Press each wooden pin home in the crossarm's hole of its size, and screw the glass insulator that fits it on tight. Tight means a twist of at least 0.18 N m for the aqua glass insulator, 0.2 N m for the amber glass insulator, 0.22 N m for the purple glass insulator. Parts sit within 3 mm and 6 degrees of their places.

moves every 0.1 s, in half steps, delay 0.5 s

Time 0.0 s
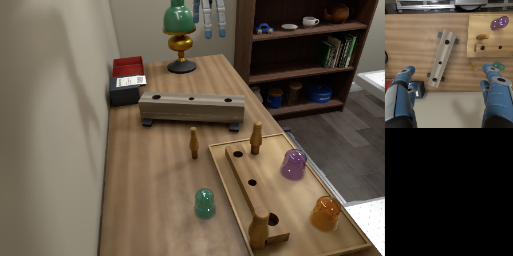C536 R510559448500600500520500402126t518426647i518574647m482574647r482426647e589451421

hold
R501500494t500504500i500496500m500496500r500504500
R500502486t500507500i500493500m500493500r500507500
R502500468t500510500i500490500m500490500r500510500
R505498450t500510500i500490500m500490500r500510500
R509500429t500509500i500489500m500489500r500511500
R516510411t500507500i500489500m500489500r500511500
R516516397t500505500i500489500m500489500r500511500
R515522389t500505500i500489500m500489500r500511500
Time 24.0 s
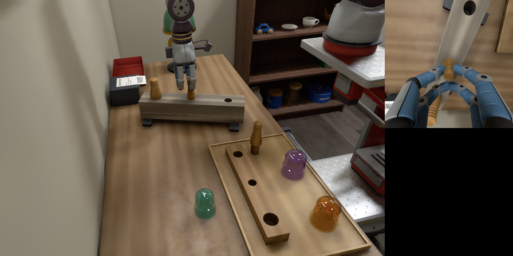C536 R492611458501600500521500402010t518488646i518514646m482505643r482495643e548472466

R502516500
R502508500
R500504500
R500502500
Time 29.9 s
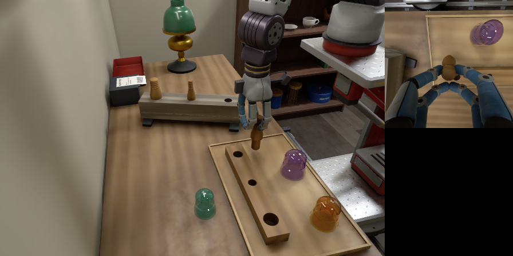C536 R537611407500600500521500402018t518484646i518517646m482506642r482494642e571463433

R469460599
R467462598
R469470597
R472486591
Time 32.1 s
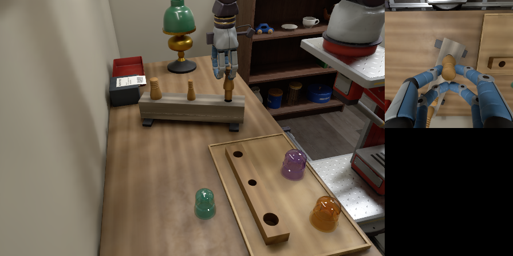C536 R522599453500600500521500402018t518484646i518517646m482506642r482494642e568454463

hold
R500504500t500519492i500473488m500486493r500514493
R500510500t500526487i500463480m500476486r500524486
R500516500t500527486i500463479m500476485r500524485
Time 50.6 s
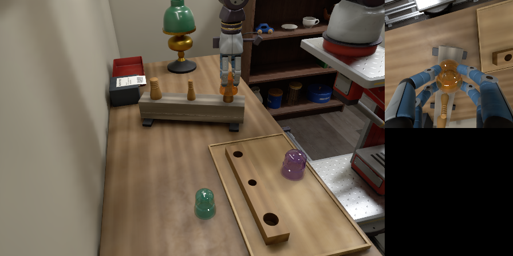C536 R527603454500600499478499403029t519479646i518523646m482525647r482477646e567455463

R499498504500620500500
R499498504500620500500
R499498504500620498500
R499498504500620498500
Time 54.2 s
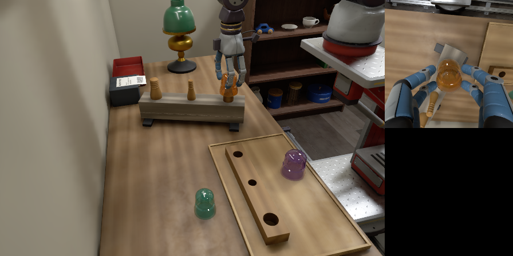C536 R527603454500600500549499413048t519468647i518532647m482532647r482467647e567455463

R500500500500458502500t500505500i500493500m500495500r500511500
R500500500t500505500i500495500m500495500r500505500
Rt500503499i500496499m500496499r500504499
Rt500509497i500489496m500488496r500511496
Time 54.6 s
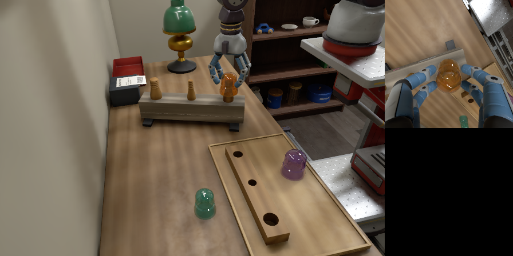C536 R527603454501600500596499473043t519471647i518530647m482530647r482470647e567455463

R500500500500506500500t500513495i500481493m500480493r500519493
R500500500500532500500t500515494i500479492m500478492r500521492
R500500500500562500500t500514495i500480493r500520493
R500500500500592498500
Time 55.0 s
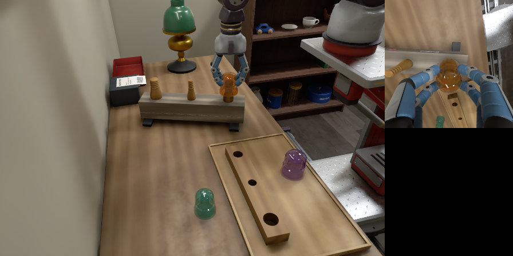C536 R527603454500600500600500492033t519476647i518525647m482525647r482475647e567455463

R500500500500610498500
R500500500500618500500
R500500500500618500500
R500500500500620500500
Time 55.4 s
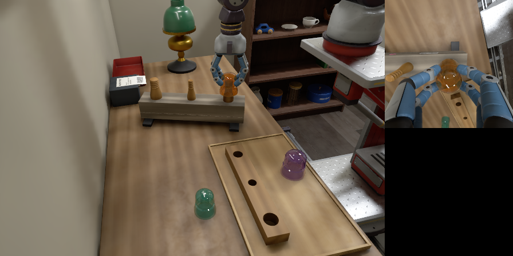C536 R527604454500600500596500471029t519478646i518523646m482524646r482476646e567455463

R500500500500620500500
R500500500500620500500
R500500500500620500500
R500500500500620500500
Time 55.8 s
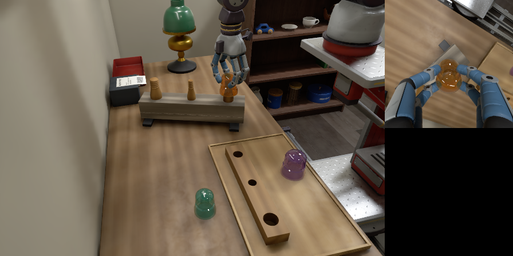C536 R527604454500600500547500412029t519478646i518523646m482524646r482476646e566456463

R500500502500620500500
R500500502500620500500
R500500502500620500500
R500502502500620500500
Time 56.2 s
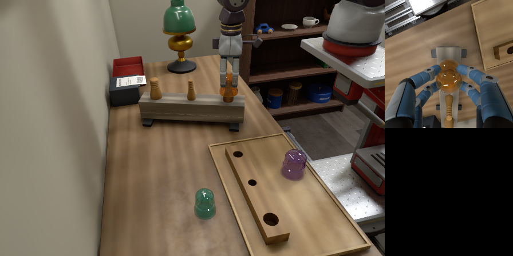C536 R527604454500600500466500406029t519478646i518523646m482524646r482477646e566456463

R500502502500620500500
R500500502500620500500
R502500502500620500500
R502500502500620500500
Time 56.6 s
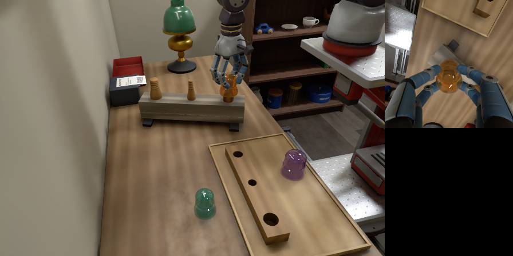C536 R527604454500600500407500462029t519478646i518523646m482524646r482477646e566456463

R502500502500620500500
R502500502500620500500
R502500502500618500500t499510497i500485495m500484495r500515495
R502498502500606500500t500503499i500495499m500495499r500505499
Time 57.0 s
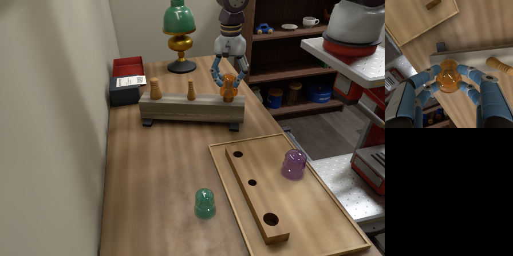C536 R527604454500600500410500544029t519478646i518523646m482524646r482477646e566456463

R502498502500586500500t500499500i500501500m500501500r500499500
R502498502500554500500
R500498500500520500500i500501500m500501500
R500498500500480500500t500500499i500501500m500501500r500500499
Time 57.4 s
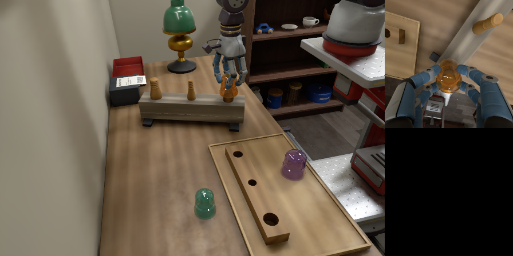C536 R527605454500600500472500596030t519477646i518523646m482524646r482476646e566456463

R500500500500446500500t500498500i500503500m500503500r500498500
R500500502500414500500t500493500i500507500m500507500r500494500
R500500500500394500500t499492500i500508500r500493500
R500500500500384500500t499495500i500505500r500495500
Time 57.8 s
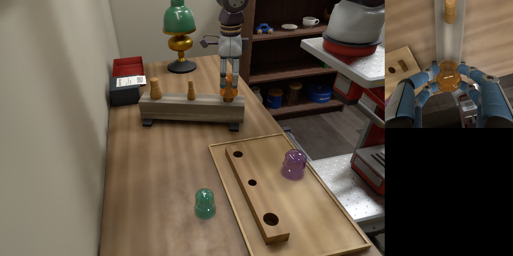C536 R527604454500600500513500599034t519475647i518525646m482525647r482474647e566456463

R500502500500380500500r500498500
R500502500500380500500
R500500500500380500500
R500500500500380500500
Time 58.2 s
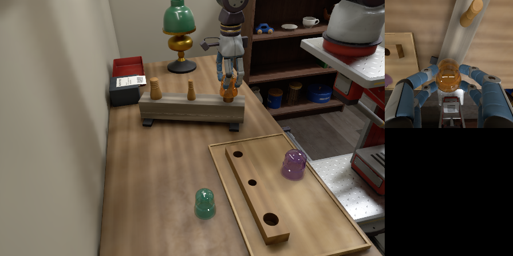C536 R527604454500600500461500592045t519469646i518530647m482531647r482470647e566456463

R500500500500380500500
R500500500500380500500
R500498500500380500500
R500500500500380500500
